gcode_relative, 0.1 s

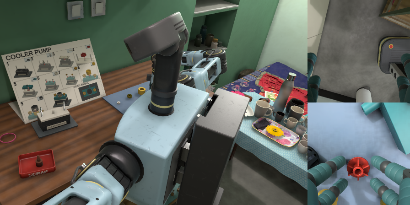R 315 -595 30, 0 -1 -100, -53 85 -1, 33, tips 18 -25 131, 19 24 131, -19 24 131, -19 -24 131. L 337 471 221, 0 0 -100, 0 -100 0, 112, tips 19 66 131, 19 -66 131, -19 -66 131, -19 66 131. Base. Camera -160 576 811, 32 -78 -55, -89 -44 11

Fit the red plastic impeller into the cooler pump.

T1 G91 G1 X0.1 Y0.2 Z-1.4 A0.0 B0.0 C0.0 S35.3
